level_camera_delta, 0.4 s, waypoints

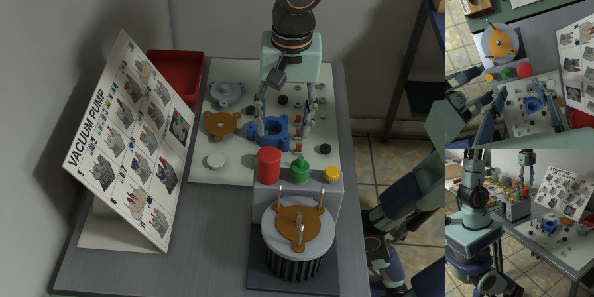R 98 621 642, 0 100 -1, -100 0 10, 66. Base. Camera 873, -2 73 69, 100 2 0

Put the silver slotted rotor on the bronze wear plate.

R487512576501500500494 B500500500
